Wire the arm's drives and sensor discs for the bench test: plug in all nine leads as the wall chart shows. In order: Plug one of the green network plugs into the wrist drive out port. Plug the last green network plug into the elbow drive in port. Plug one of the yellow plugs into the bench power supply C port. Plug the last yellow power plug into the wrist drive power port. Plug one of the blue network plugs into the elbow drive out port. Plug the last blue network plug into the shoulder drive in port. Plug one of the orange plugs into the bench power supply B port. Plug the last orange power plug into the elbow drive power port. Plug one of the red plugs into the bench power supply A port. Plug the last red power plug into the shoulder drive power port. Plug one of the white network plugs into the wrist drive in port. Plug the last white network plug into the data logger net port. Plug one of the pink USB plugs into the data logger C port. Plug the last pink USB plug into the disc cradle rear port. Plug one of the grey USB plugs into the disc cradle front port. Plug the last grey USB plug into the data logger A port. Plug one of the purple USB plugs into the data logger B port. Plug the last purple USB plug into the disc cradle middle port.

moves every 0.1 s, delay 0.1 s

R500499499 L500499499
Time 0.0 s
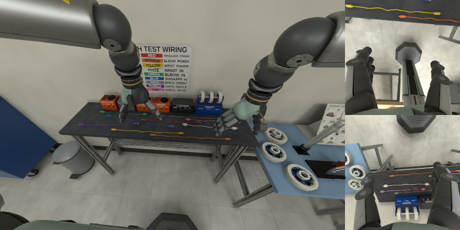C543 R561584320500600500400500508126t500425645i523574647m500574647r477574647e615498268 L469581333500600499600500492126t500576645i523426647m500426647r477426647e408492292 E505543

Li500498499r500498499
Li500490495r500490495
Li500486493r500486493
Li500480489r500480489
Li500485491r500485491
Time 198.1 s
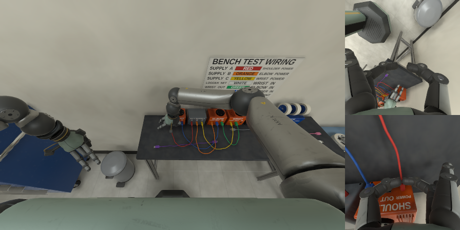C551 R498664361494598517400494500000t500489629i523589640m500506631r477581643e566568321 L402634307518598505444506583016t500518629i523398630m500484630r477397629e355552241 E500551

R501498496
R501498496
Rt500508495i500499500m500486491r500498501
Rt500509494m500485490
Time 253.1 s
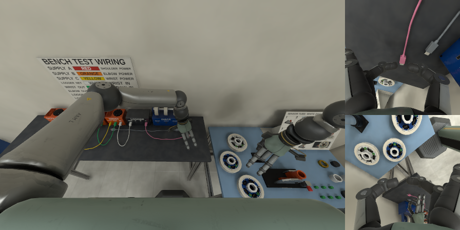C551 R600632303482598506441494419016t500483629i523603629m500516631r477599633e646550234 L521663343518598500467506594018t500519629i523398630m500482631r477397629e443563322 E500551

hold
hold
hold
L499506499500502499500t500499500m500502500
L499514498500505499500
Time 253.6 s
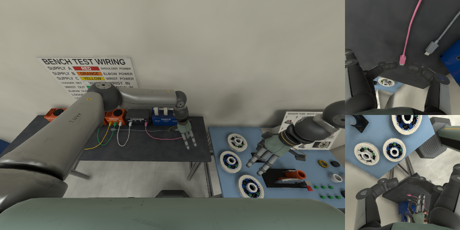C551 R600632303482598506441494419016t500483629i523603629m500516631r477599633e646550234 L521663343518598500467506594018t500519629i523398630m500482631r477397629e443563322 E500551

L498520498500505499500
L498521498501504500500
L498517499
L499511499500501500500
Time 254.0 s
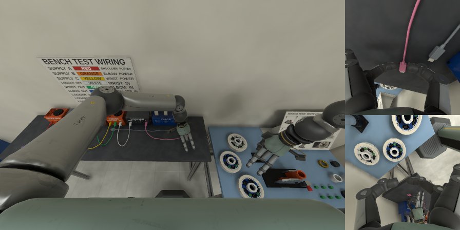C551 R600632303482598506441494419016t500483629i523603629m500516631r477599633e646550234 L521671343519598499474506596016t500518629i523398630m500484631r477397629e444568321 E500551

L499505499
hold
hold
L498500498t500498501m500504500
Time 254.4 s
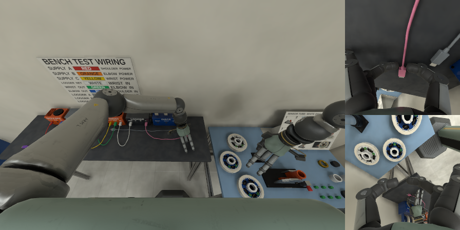C551 R600632303482598506441494419016t500483629i523603629m500516631r477599633e646550234 L521674343519598499475506597015t500517628i523398630m500484631r477397629e445569321 E500551

L497500497t500497501m500505500
Lm500505500
Lt500497501m500505500
Lt500497501m500505500
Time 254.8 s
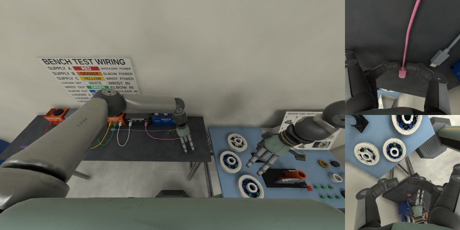C551 R600632303482598505441494419016t500483629i523603629m500516631r477599633e646550234 L521674343519598499475506597008t500515628i523398630m500489631r477397629e445569321 E500551

Lt500497501m500505500
Lt500496501m500505500
Lm500504500
Lt500496500m500505499
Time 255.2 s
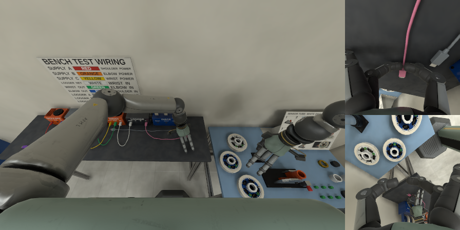C551 R600632303482598506441494419016t500483629i523603629m500516631r477599633e646550234 L521674343519598499475506597000t500511629i523398630m500494631r477397629e445569321 E500551

Lt500496500m500506499
Lt500500499m500502499
Lt500497498i500501500m500507496r500502501
Lr500502502
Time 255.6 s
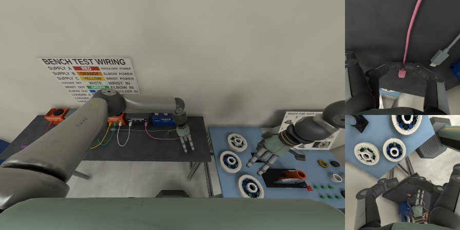C551 R600632303482598506441494419016t500483629i523603629m500516631r477599633e646550234 L521674343519598499475506597000t500511629i523399630m500494632r477397629e445569321 E500551

Lt500498498i500499499m500503497
Lt500502500i500496496m500496499r500499499
Lt500504500i500496497m500492499r500499499
Lt500505501m500492500
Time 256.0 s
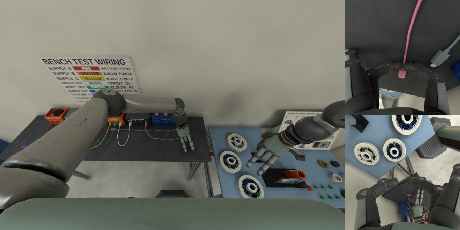C551 R600632303482598506441494419016t500483629i523603629m500516631r477599633e646550234 L521674342519598499475506597001t500511628i523401632m500493630r477399631e445569321 E500551

Lt500505501i500497497m500494500r500497497
Lt500505502i500498498
L498500500m500499500
Lt500504502
L499499500498500499500t500504502
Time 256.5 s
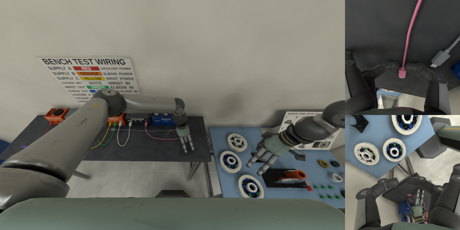C551 R600632303482598506441494419016t500483629i523603629m500516631r477599633e646550234 L521674342519598499475506597011t500515628i523398630m500486630r477399631e445569321 E500551

L500499500496500499500
L501500501496500499500t500503502
L503501501
L503501500499500500500
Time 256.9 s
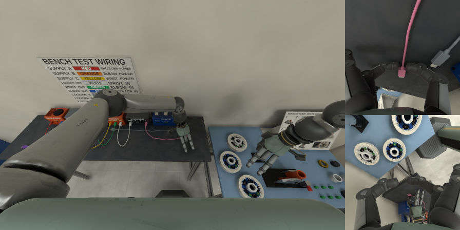C551 R600632303482598506441494419016t500483629i523603629m500516631r477599633e646550234 L521674343520598495475510596013t500516628i523398629m500486630r477399631e446569321 E500551

Lt500502503
hold
hold
L500501497t500498501m500503500r500498498
L500501496t500496501m500505501
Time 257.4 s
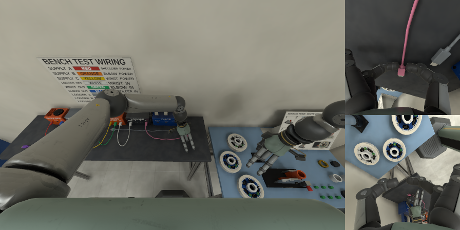C551 R600632303482598506441494419016t500483629i523603629m500516631r477599633e646550234 L522674343519598494475511596012t500516628i523398629m500486630r477399631e447570321 E500551

Lm500505500
Lt500496500m500505500
L499500497t500497501m500505500
Lt500497501m500505500
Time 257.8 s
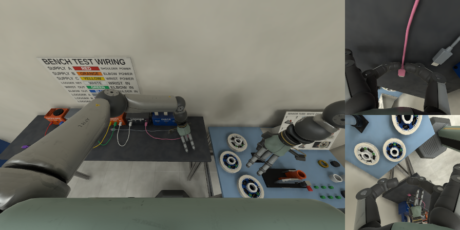C551 R600632303482598505441494419016t500483629i523603629m500516631r477599633e646550234 L522674343519598494475511596004t500512628i523398629m500491631r477400632e447570321 E500551

Lt500501500m500501499
Lt500498498i500502502m500506496r500498499
Lt500497498i500505504r500501500
Lm500506497r500501501
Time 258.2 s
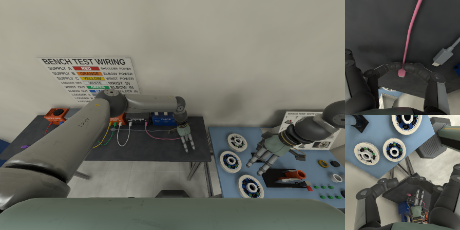C551 R600632303482598506441494419016t500483629i523603629m500516631r477599633e646550234 L522674342519598494475511596001t500511628i523398629m500493631r477400632e447570321 E500551

Li500504503m500507497r500504503
Li500505504m500507496r500506505
L499499499t500496498i500506504m500508495r500505504
L499492499502500500500t500495498i500507505m500508495r500505504
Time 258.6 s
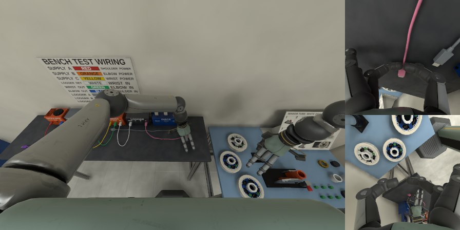C551 R600632303482598506441494419016t500483629i523603629m500516631r477599633e646550234 L522674342519598494475511596000t500511628i523403634m500493631r477403634e447570321 E500551

L498482499504499501500i500506504m500509495
L492473499503493501500i500507504r500504503
L487469499502487500500t500496498i500507504m500507496r500504502e482483504
L482472499501483500500i500507504r500503502
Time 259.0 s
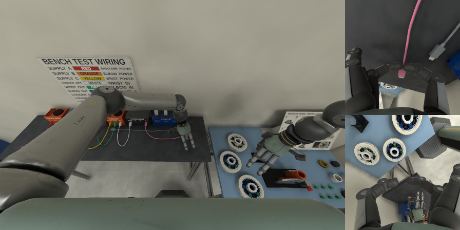C551 R600632303482598505441494419016t500483629i523603629m500516631r477599633e645550234 L521667342519598498470507595000t500511628i523411639m500494631r477408638e443566321 E500551

L480477499500482500500i500507503m500508495r500504502
L479485498500481500500t500494497i500506503m500510494r500506503
L478490498500481500500t500495497i500505502m500508495r500505503
L477495497500481500500r500506503
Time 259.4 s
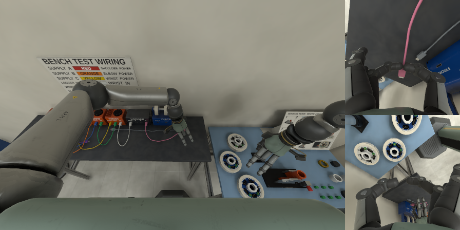C551 R600632303482598506441494419016t500483629i523603629m500516631r477599633e646550234 L513657342518598505446506584000t500511629i523420644m500494631r477414641e433561322 E500551

L476497498500481500500t500496498m500507496r500505503
L476499498500482500500m500508495r500504502
L476499498500482500500t500494497m500510494r500503501
L475500499500482500500t500496498m500507496
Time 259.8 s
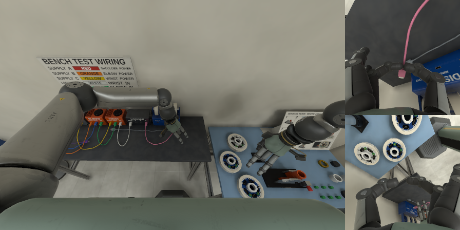C551 R600632303482598506441494419016t500483629i523603629m500516631r477599633e646550234 L503656342516598510424506565000t500511629i523422645m500494631r477419644e423562320 E500551

L474502501500481500500m500508495
L473504502500481500500m500507496r500501500
L472505503500481500500e482501494
L470506504500481500500
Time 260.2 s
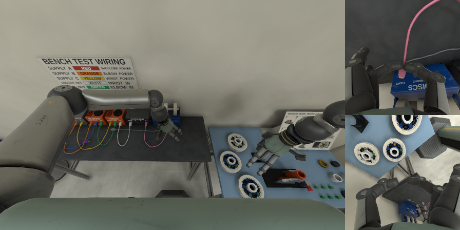C551 R600632303482598506441494419016t500483629i523603629m500516631r477599633e646550234 L492657343513598513409506541000t500511629i523422645m500494631r477422645e415564318 E500551

L471507505500482500500t500495497m500508495
L472510507500483499500t500496498
L475512510500484498500
L482512509500488497500
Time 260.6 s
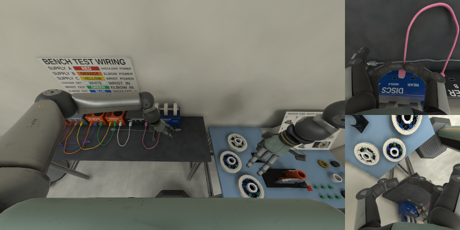C551 R600632303482598506441494419016t500483629i523603629m500516631r477599633e646550234 L480661346509598516401507515000t500511629i523422645m500494631r477422645e407566314 E500551

L490509507500493497500
L496506504500497498500
L498502502
L499500500500500499500
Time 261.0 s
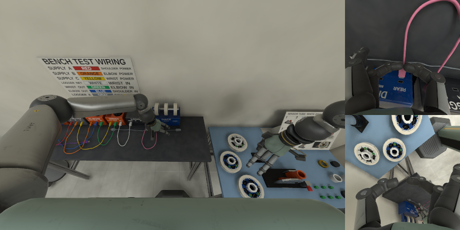C551 R600632303482598506441494419016t500483629i523603629m500516631r477599633e646550234 L475665349510598517401510502000t500511629i523422645m500494631r477422645e403569312 E500551

L499500499
hold
hold
hold
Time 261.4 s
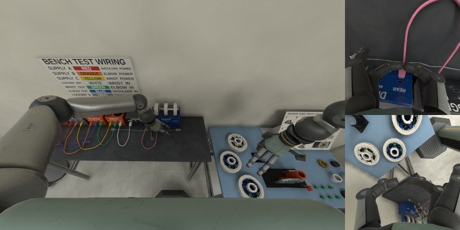C551 R600632303482598506441494419016t500483629i523603629m500516631r477599633e646550234 L475666350511598517401511502000t500511629i523422645m500494631r477422645e403569312 E500551

L499499503498499500500
L500498507496499501500
L501498510496499502500
L501498512496499502500
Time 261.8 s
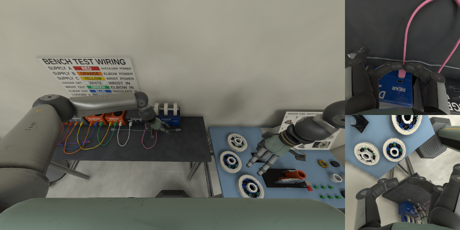C551 R600632303482598506441494419016t500483629i523603629m500516631r477599633e646550234 L475665352510599513401510501000t500511629i523422645m500494631r477422645e405569313 E500551

L500498511497499501500
L499498508
L499499506
L499499506
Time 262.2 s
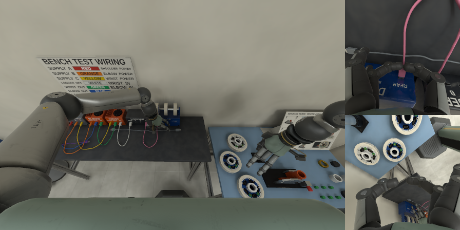C551 R600632303482598505441494419016t500483629i523603629m500516631r477599633e646550234 L475665356508599510400509499000t500511629i523422645m500494631r477422645e409568315 E500551

Lt500495497m500509495
L499498504t500494497m500510494
Lt500493496m500512493
L499499503t500492495m500513491
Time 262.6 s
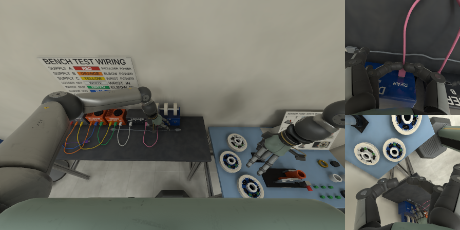C551 R600632303482598506441494419016t500483629i523603629m500516631r477599633e646550235 L475665357508599510400508499000t500511629i523422645m500494631r477422645e410568316 E500551

Lt500491494m500515489
L499500505503500500500
L499500508m500515490
L499498509499498500500
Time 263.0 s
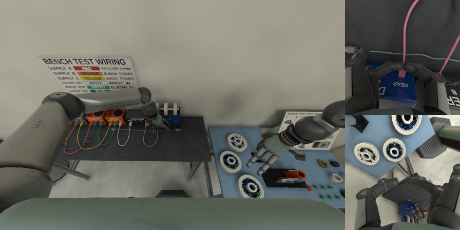C551 R600632303482598506441494419016t500483629i523603629m500516631r477599633e646550235 L475666358508599511400508500000t500511629i523422645m500494631r477422645e410568316 E500551

L500496510495497499500
L499497509497501499500
L497498507502504500500
L497499507
